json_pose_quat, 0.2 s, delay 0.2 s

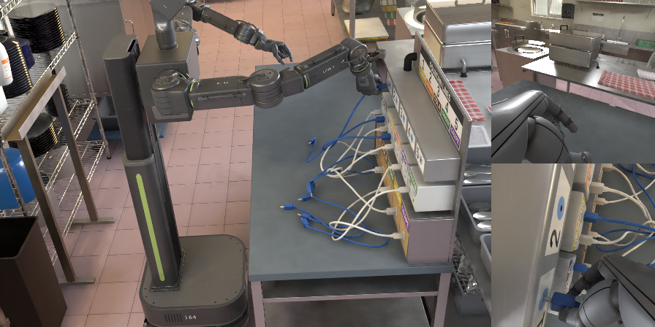R 740 -84 310, 56 70 -44, -10 -48 -87, 3, tips 12 29 104, 13 52 106, 5 38 52, -9 36 47, -18 35 43. L 450 350 232, 46 -55 -69, -77 -64 0, 17, tips 13 -19 104, 13 -60 105, 6 -37 62, -8 -33 56, -18 -33 50. Base. Camera 409 -1797 1178, -6 83 -55, 100 2 -9
{"right": {"position": [0.740, -0.084, 0.310], "rotation": [0.475, -0.827, 0.191, -0.231], "gripper": 0.003, "thumb": [0.012, 0.029, 0.104], "index": [0.013, 0.052, 0.106], "middle": [0.005, 0.038, 0.052], "ring": [-0.009, 0.036, 0.047], "little": [-0.018, 0.035, 0.043]}, "left": {"position": [0.450, 0.350, 0.232], "rotation": [0.166, 0.833, -0.389, 0.356], "gripper": 0.017, "thumb": [0.013, -0.019, 0.104], "index": [0.013, -0.060, 0.105], "middle": [0.006, -0.037, 0.062], "ring": [-0.008, -0.033, 0.056], "little": [-0.018, -0.033, 0.050]}, "base": [0.000, 0.000, 0.000]}

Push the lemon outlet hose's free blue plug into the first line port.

{"right": {"position": [0.742, -0.083, 0.311], "rotation": [0.478, -0.815, 0.181, -0.272], "gripper": 0.000, "thumb": [0.021, 0.057, 0.091], "index": [0.019, 0.022, 0.091]}, "left": {"position": [0.451, 0.350, 0.231], "gripper": 0.016, "thumb": [0.012, -0.019, 0.104], "index": [0.012, -0.060, 0.105], "middle": [0.005, -0.036, 0.063]}}
